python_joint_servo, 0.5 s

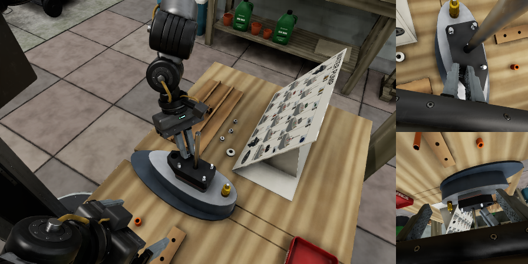R joints 62 22 -59 117 -82 -23 97, 466 -7 992, 17 56 -81, -96 29 0, 110. L joints 97 44 -118 127 -47 -28 -53, 480 212 945, 36 -26 -90, -58 -81 0, 12. Torso joints 790. Base. Camera 602 -128 1468, -18 61 -77, 94 34 5
right.servo_j([1.075, 0.377, -1.026, 2.046, -1.434, -0.404, 1.687])
right.gripper.move(0.110)
left.servo_j([1.688, 0.770, -2.066, 2.222, -0.823, -0.482, -0.918])
left.gripper.move(0.012)
torso.move(0.790)
base.move(0.000, 0.000, 0.000)

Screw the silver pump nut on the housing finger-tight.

right.servo_j([1.094, 0.375, -1.021, 2.056, -1.448, -0.390, 1.712])
left.servo_j([1.707, 0.841, -2.057, 2.135, -0.745, -0.208, -1.428])
left.gripper.move(0.000)
torso.move(0.782)
